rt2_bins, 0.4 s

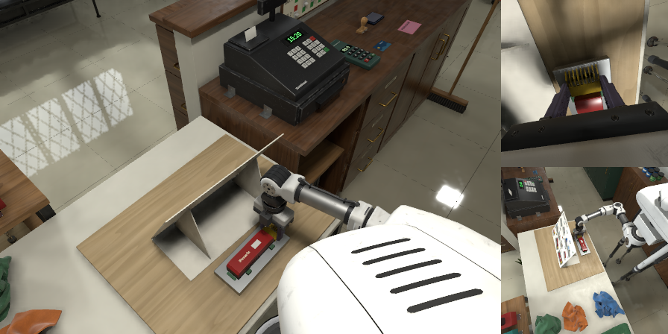R 538 -338 57, -2 5 -100, -100 -1 2, 52. Base. Camera 202 131 1004, 44 -49 -75, -75 -66 0

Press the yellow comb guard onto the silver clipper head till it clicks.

0 128 127 125 132 128 128 101 128 128 128
